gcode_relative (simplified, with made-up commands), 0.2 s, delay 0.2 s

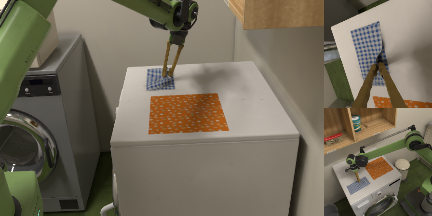R 493 706 880, -29 0 -96, 96 1 -29, 2. Camera 501 -600 1414, -2 89 -46, 100 0 -5

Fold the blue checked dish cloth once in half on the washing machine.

G91 G1 X0.0 Y0.0 Z0.0 A0.0 B0.0 C0.0 S0.0
